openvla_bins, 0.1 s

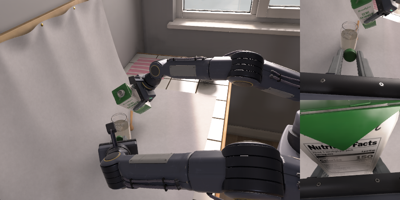R -75 4 1074, -52 55 65, -41 -83 37, 67. L -102 134 815, -10 -16 98, 99 -13 8, 26. Camera 769, -5 -81 -58

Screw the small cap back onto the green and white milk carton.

129 127 128 121 126 131 128 128 128 128 128 128 128 30
